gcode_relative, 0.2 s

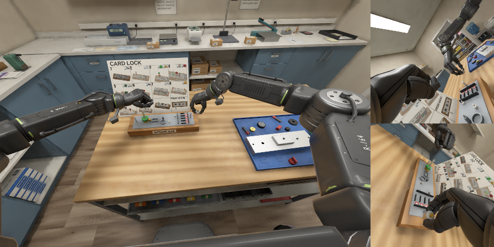R 591 -108 115, 0 0 -100, 42 91 0, 15, tips 13 25 105, 20 52 105, 5 54 105, -9 36 47, -18 35 43. L 597 107 171, 29 -62 -73, -24 69 -68, 0, tips 29 -54 85, 17 -35 54, 4 -34 54, -8 -32 49, -19 -32 46. Base. Head -5 48. Camera 134 -6 544, 66 -6 -75, -9 -100 0

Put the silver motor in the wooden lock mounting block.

T1 G91 G1 X-0.2 Y-1.4 Z-0.1 A0.0 B0.0 C0.0 S0.5
T2 G91 G1 X-0.1 Y-1.3 Z0.2
M100 (base) 0.0 3.4 0.0
